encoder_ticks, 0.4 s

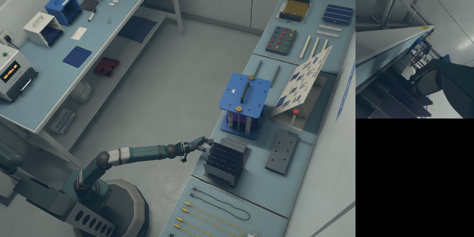R joints 54 37 70 -17 -90, 513 -680 87, -2 -100 0, 100 -2 0, 0, tips 15 42 124, 25 52 126, 5 52 124. Torso joints 237. Base. Camera -93 -1017 1564, 40 35 -85, 44 -89 -16
2662,2465,2847,1855,1021,0,15,42,124,25,52,126,5,52,124,237,0,0,2048

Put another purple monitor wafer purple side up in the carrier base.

2663,2462,2845,1860,1021,0,17,62,115,21,40,120,5,44,120,237,0,0,2048
